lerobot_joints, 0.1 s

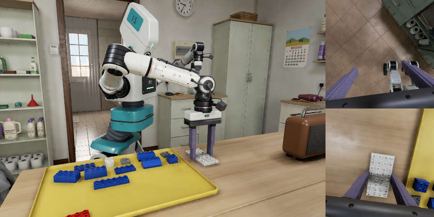R joints -55 130 45 92 112 -73 79, 490 -344 15, 0 0 -100, -75 -66 0, 63. L joints 131 61 -95 106 -61 112 -121, 368 301 218, 0 -1 -100, 15 -99 1, 128. Torso joints 278. Base. Camera 570 -1047 315, -31 93 -18, 95 31 1
{"right_j1.pos": -54.6, "right_j2.pos": 129.6, "right_j3.pos": 44.5, "right_j4.pos": 92.3, "right_j5.pos": 111.6, "right_j6.pos": -73.4, "right_j7.pos": 78.9, "right_grip.pos": 49, "left_j1.pos": 130.7, "left_j2.pos": 60.5, "left_j3.pos": -95.5, "left_j4.pos": 106.0, "left_j5.pos": -61.1, "left_j6.pos": 112.4, "left_j7.pos": -120.8, "left_grip.pos": 100, "t1.pos": 278.1, "forward.pos": 0.0, "left.pos": 0.0, "turn_left.pos": 0.0}

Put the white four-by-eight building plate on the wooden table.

{"right_j1.pos": -54.7, "right_j2.pos": 129.6, "right_j3.pos": 44.5, "right_j4.pos": 92.3, "right_j5.pos": 111.6, "right_j6.pos": -73.3, "right_j7.pos": 78.9, "right_grip.pos": 41, "left_j1.pos": 130.7, "left_j2.pos": 60.6, "left_j3.pos": -95.5, "left_j4.pos": 106.0, "left_j5.pos": -61.0, "left_j6.pos": 112.4, "left_j7.pos": -120.8, "left_grip.pos": 100, "t1.pos": 278.1, "forward.pos": 0.0, "left.pos": 0.0, "turn_left.pos": 0.0}
